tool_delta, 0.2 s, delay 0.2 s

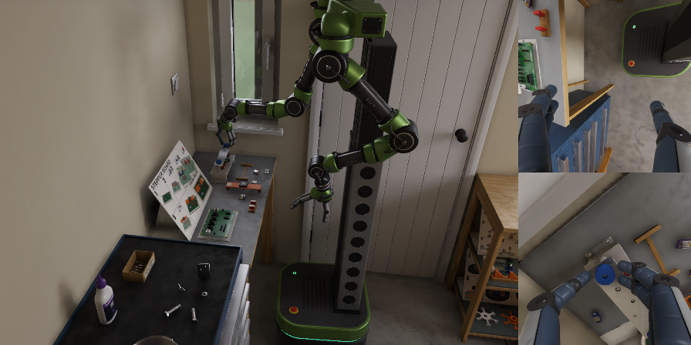R -172 1163 2208, 3 100 -2, 78 -4 -62, 37, tips 0 -28 145, 12 26 147, -12 26 147. L 217 1156 1578, -37 92 14, 91 39 -16, 126, tips 0 75 145, 12 -74 147, -12 -74 147. Base. Camera 2083, 0 52 85, 100 0 0

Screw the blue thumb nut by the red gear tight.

R501500498500500510488t500505500i500493500m500492500 B500500500
